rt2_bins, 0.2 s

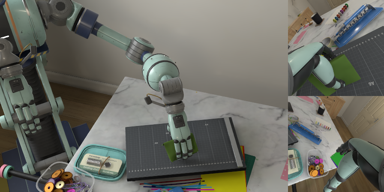R 515 11 1047, 0 0 -100, 100 0 0, 96, tips 15 -12 123, 21 106 124, 4 106 125, -13 107 122. L 655 427 819, -4 1 -100, -99 15 4, 63, tips 15 -8 125, 21 -86 126, 4 -86 126, -13 -86 122. Camera 1459 49 1891, -69 24 -68, 39 92 -8

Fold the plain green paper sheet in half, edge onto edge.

0 128 128 128 128 128 128 0 128 128 128 128 128 128 128 128 128 128 128 128 127 128 132 127 123 128 73 128 130 128 128 126 128 128 126 128 128 126 128
